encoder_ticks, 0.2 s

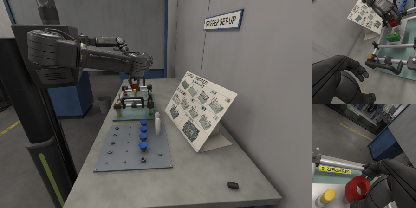R joints 74 -9 -87 62 107 -70 -65, 409 200 155, -1 -1 -100, -63 78 0, 44, tips 13 10 104, 20 68 105, 4 66 105, -9 36 47, -18 35 43. L joints 118 91 -122 83 123 -68 -66, 435 508 234, 0 0 -100, -64 77 0, 32, tips 12 -17 104, 20 -61 106, 5 -62 105, -8 -34 55, -18 -33 50. Torso joints 832. Base. Camera 239 -790 477, 28 86 -43, 95 -32 -1
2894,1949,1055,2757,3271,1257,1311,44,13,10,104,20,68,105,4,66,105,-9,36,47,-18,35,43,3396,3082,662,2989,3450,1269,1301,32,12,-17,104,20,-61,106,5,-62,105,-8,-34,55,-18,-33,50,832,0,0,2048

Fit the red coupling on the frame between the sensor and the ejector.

2880,1933,1050,2726,3261,1263,1284,30,15,36,99,19,54,103,5,54,102,-9,36,47,-18,34,43,3396,3082,662,2989,3451,1269,1301,32,12,-17,104,20,-61,106,5,-62,105,-8,-34,55,-18,-33,50,832,0,0,2048
